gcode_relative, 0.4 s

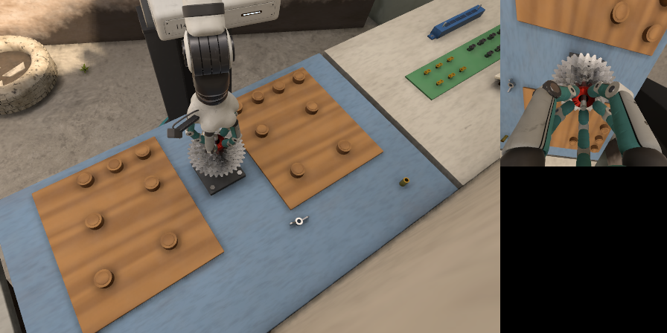R 453 -51 158, 0 0 -100, -89 45 0, 32, tips 0 -24 147, 23 -7 146, 14 19 147, -14 19 147, -23 -7 147. Base. Camera 850 -138 770, -43 20 -88, 33 94 5

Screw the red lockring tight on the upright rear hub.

G91 G1 X-0.1 Y-0.2 Z-3.1 A-0.1 B0.0 C-32.3 S32.4
